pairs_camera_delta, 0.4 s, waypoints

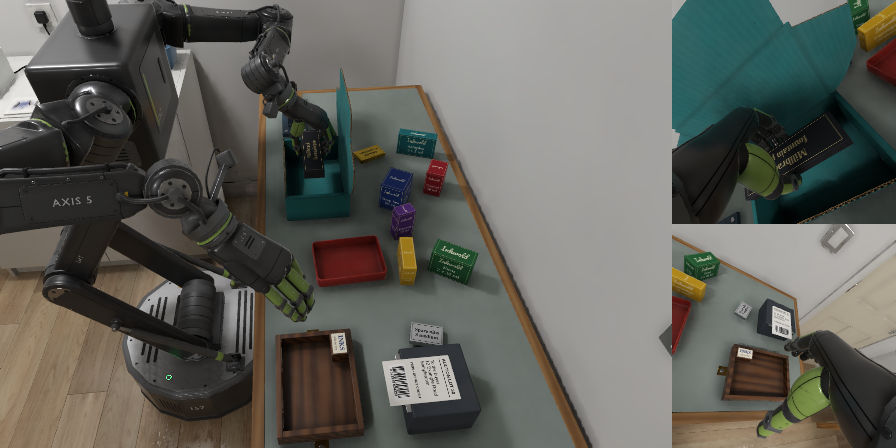R -99 102 695, -1 69 72, 96 21 -20, 96, tips 15 -12 123, 21 106 124, 4 106 125, -13 107 122, -28 104 102. L -56 -177 1100, -1 69 72, -100 6 -8, 42, tips 15 -16 124, 21 -74 125, 4 -74 125, -12 -74 122, -28 -70 109. Base. Camera 789, 1 -69 -72

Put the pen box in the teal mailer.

R: position x=+0 y=-1 z=+0 rotation rx=-0.1 ry=-0.6 rz=-0.6 | L: position x=+2 y=+38 z=+39 rotation rx=+0.0 ry=+0.3 rz=+0.4 grip=-15 thumb thumb_x=+1 thumb_y=-18 thumb_z=-3 index index_x=+0 index_y=+9 index_z=-2 middle middle_x=+0 middle_y=+6 middle_z=-1 ring ring_x=-1 ring_y=+3 ring_z=-1 little little_x=+0 little_y=+0 little_z=+0 | base forward=+0 left=+0 turn_left=+0.0
